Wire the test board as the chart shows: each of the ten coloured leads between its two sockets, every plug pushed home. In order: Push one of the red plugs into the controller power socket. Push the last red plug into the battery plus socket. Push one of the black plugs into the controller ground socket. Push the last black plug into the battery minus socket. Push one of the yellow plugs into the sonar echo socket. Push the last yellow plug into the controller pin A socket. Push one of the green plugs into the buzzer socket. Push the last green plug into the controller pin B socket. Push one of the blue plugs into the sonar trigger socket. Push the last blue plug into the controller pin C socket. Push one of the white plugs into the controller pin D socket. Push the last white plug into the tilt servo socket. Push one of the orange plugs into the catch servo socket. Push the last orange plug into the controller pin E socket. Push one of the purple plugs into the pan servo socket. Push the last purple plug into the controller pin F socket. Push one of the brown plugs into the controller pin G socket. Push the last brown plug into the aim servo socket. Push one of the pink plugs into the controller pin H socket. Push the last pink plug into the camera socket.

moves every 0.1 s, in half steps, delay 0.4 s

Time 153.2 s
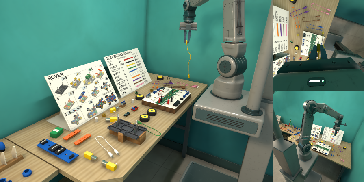C523 R582563607501600500599499483011e614479530

R446570461483492502500
R448580463481496501500
R450582464479500503500
R448582461475500502500
R445578459470500503500
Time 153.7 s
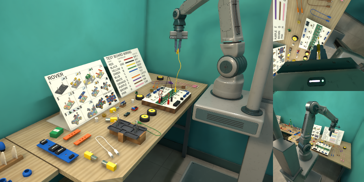C523 R568576597501599489600499495011e608481534

R439574455467500501500
R436570452462502502500e438556564
R436570452460502502500
R438570455462502502500
R444572460467502501500
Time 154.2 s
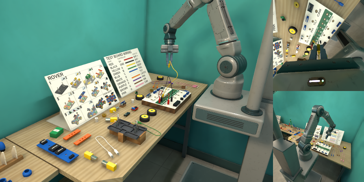C523 R554597588500594467600499497011e596488547

R451574464470500503500
R462576471477500502500
R473576478483500502500
R487572488491502502500
R493564494496502501500e477546523
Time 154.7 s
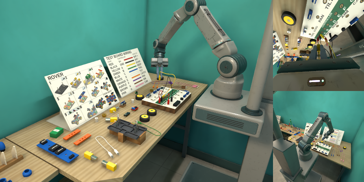C523 R538617575499578437600499496011e578508567

R498548499
R500536500
R500520500
R502510501
hold
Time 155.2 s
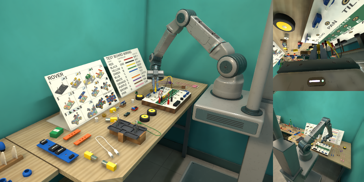C523 R534633572498572430600499496011e573520574

hold
hold
hold
hold
hold
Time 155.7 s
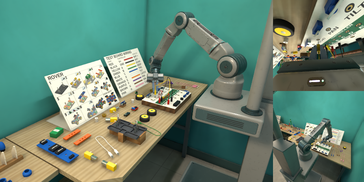C523 R534637572498572430600499496011e571524576

hold
hold
hold
hold
hold
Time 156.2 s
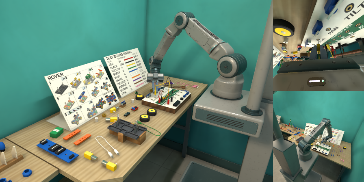C523 R534637572498572431600499496011e571524576

hold
hold
hold
hold
hold
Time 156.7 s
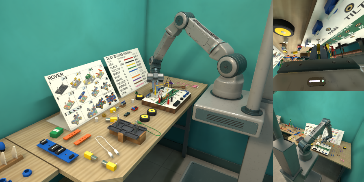C523 R534637572498572431600499496011e571524576

hold
hold
hold
hold
hold
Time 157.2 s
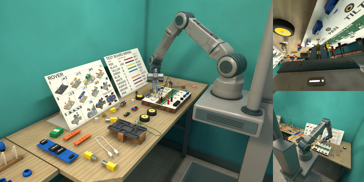C523 R534637572498572431600499496011e571524576

R500494500
R499486502
R502472509502500501500
R504462518504502499500
R509450529506506500500
R511442538511508499500
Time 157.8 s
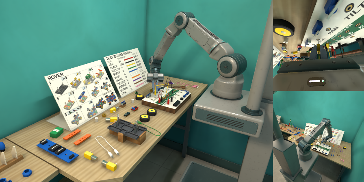C523 R534637572498572431600499496011e571524576

R515436545513508499500
R519432546515510498500
R522428543515512498500e530446465
R523422537517512498500
R522420526517512498500
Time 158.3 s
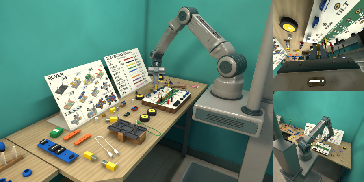C523 R535626578496575434600499492011e576516573

R521416516518512496500
R517414505516512496500
R511412497516512496500
R508412492516512494500
R503412488516512494500
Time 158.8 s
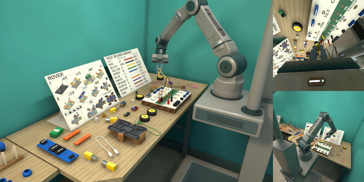C523 R540607588491584446598500482011e584502564

R496414482516512494500
R490418477516512494500
R483426471518512494500
R478434465518514494500
R471442459516514494500
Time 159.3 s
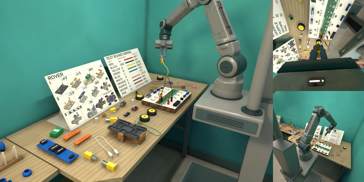C523 R543583587489592462595499470011e596487544

R467448454514512493500
R462460449515512491500
R459470444515512491500
R454482440514510493500
R453494436512508495500
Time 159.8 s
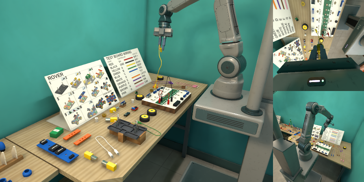C523 R539567579490597476592500460011e602482533

R452506431509508496500
R452516430507506496500
R454522430505506495500
R457524435505504497500
R463524443504504499500
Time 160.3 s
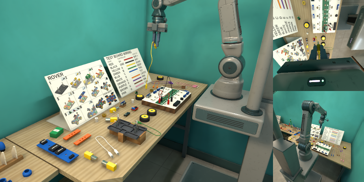C523 R528560565494599489587499451011e603480525

R470522451
R474520458
R478520465
R483518471
R488514476
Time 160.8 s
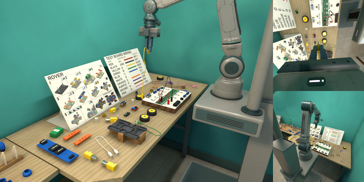C523 R517565548497600494585500447011e598481523

R491508485
R494506490
hold
hold
hold
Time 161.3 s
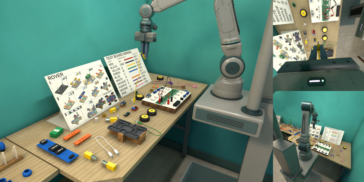C523 R512570539497600494585500447011e594482522

hold
hold
hold
hold
hold
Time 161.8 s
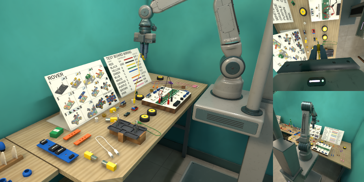C523 R511570538497600494585500447011e593482522

hold
hold
hold
hold
hold
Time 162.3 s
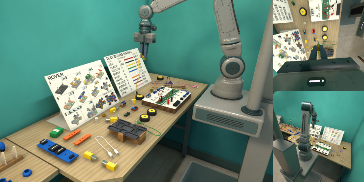C523 R511570538497600494585500447011e594482522

hold
R501502498
R501506496
R503512495
R504518493
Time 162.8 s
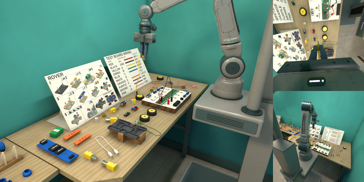C523 R511570538497600494585500447011e594482522

R506526493
R506534493
R509542498498500501500
R510548503495500503500
R514554508493500504500
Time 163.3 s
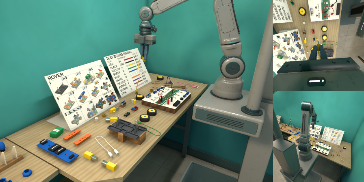C523 R512573537497600494585500447011e593482522

R517558513490500506500
R521562522487500509500
R525564531482500512500
R529564545477500515500e491512543
R533562556473500516500
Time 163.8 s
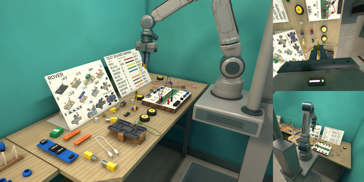C523 R514584536495600491585499447011e591483523

R536558567470500519500
R539554572468502520500
R542550575467502522500
R538548574468500520500
R535550569470500519500
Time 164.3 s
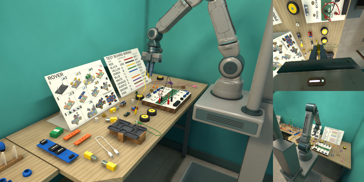C523 R520600546485596475585499447011e589486533

R533554563475500516500
R527560548480500513500
R520564534485500510500
R513566520492500506500e491556558
R507562512497500503500e487548540
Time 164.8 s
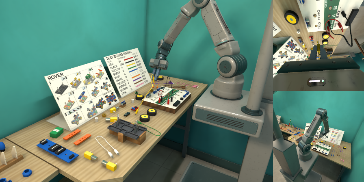C523 R530613565469581450585499447011e590497559

R503550503
R500538500
R500522500
R500512500
hold
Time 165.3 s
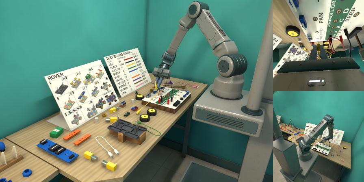C523 R535629573463572441585500447011e589511577

hold
hold
hold
hold
hold
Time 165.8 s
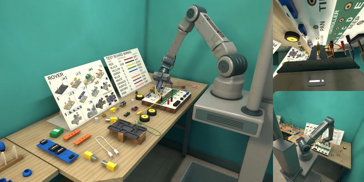C523 R535635573463572442585500447011e588516580

hold
hold
hold
hold
hold
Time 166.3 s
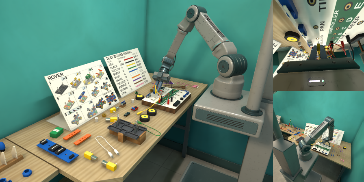C523 R535635573463572442585500447011e588516580

hold
hold
hold
hold
hold
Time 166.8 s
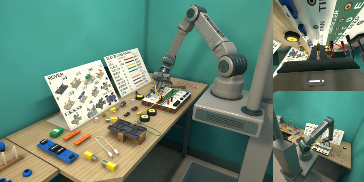C523 R535635573463572442585500447011e588516580

R500502500
R498506499
R496510499
R496512499
R498512499
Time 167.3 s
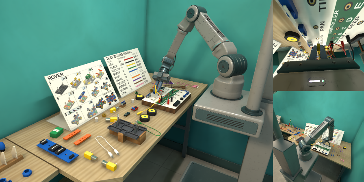C523 R535635573463572442585500447011e588516580

R500510500
R500510500
R500512500
R500512500
R500510500
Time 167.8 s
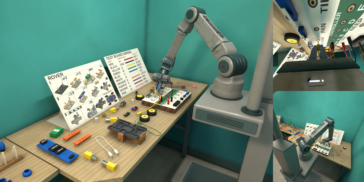C523 R534637573463572442585500447011e588517581

R500510500
hold
hold
hold
R500504500
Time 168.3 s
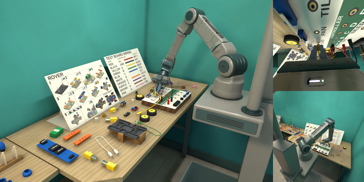C523 R534640573463572441585500447011e587520583

R500508500
R500512500
R500514500
R500516500
R500518500
R500514500
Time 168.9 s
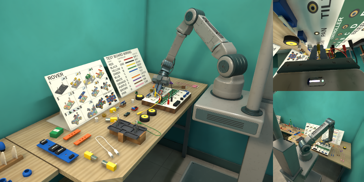C523 R534640573463572441585500447011e587520583

hold
hold
R500508500
R500506500
hold
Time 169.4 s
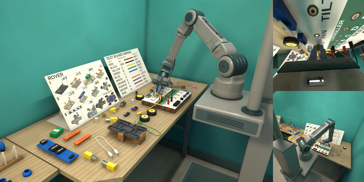C523 R534642573463572441585500447011e587521584

hold
R500504500501500498510
R502502501501500498507
R503494505
R507486512
R513472522
R518458527500498500503
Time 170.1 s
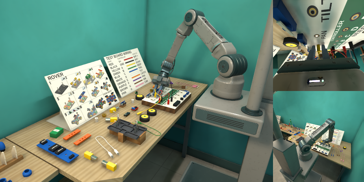C523 R534642573463572441585500447017e587521584

R518448527502496499500
R513446520505490497503
R504446507507482496500
R497446495512474495500
R491446485514468493500
